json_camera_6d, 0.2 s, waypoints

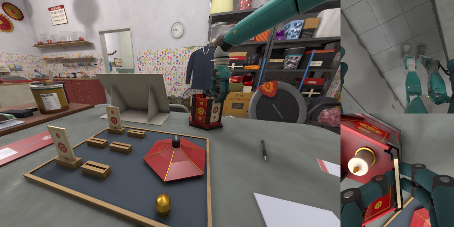R 223 -66 538, 1 95 30, 38 28 -88, 0, tips 0 -8 145, 12 7 146, -12 8 147. L -396 -44 -56, 0 94 34, 70 -25 67, 126, tips 0 75 145, 12 -74 147, -12 -74 147. Base. Head -46 20. Camera 271, 0 -94 -34
{"right": {"position": [0.223, -0.066, 0.538], "rotation": [0.925, -0.124, 0.358, 0.379, 0.276, -0.883], "gripper": 0.000, "thumb": [0.000, -0.008, 0.145], "index": [0.012, 0.007, 0.146], "middle": [-0.012, 0.008, 0.147]}, "left": {"position": [-0.396, -0.044, -0.056], "rotation": [-0.717, -0.238, 0.656, 0.697, -0.246, 0.673], "gripper": 0.126, "thumb": [0.000, 0.075, 0.145], "index": [0.012, -0.074, 0.147], "middle": [-0.012, -0.074, 0.147]}, "base": [0.000, 0.000, 0.000], "head": [-0.799, 0.347]}

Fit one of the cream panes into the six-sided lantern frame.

{"right": {"position": [0.224, -0.059, 0.541], "rotation": [0.925, -0.124, 0.358, 0.379, 0.276, -0.883], "gripper": 0.000, "thumb": [0.000, 0.007, 0.137], "index": [0.012, -0.004, 0.142], "middle": [-0.012, -0.005, 0.141]}, "left": {"position": [-0.396, -0.044, -0.056], "rotation": [-0.717, -0.238, 0.655, 0.697, -0.246, 0.673], "gripper": 0.126, "thumb": [0.000, 0.075, 0.145], "index": [0.012, -0.074, 0.147], "middle": [-0.012, -0.074, 0.147]}, "base": [0.000, 0.000, 0.000], "head": [-0.799, 0.348]}
